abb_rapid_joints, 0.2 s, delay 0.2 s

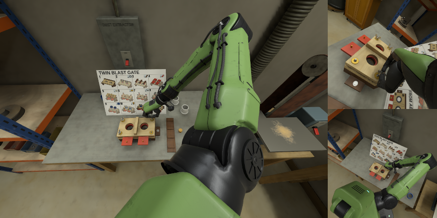R joints -48 116 119 -1 81, 402 -289 93, 0 0 -100, 71 71 0, 3, tips 18 33 107, 18 56 109, 7 45 62, -10 43 56. Torso joints 756. Base. Head -49 52. Camera 100 -57 645, 41 -47 -78, -75 -66 0
MoveAbsJ [-48.4,116.1,119.2,-0.9,80.6], vmax, fine, tool0;
g_MoveTo 2.6;
Set_thumb [17.6,33.2,107.1];
Set_index [18.5,56.0,108.5];
Set_middle [6.7,45.4,62.5];
Set_ring [-10.0,43.2,55.5];
Set_torso [755.9];
Set_base [0.0,0.0,0.0];
Set_head [-48.7,51.6];

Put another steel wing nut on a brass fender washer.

MoveAbsJ [-48.3,116.2,119.8,-1.4,80.8], vmax, fine, tool0;
g_MoveTo 0.0;
Set_thumb [17.6,36.7,105.4];
Set_index [19.8,50.2,105.2];
Set_middle [6.8,45.5,62.4];
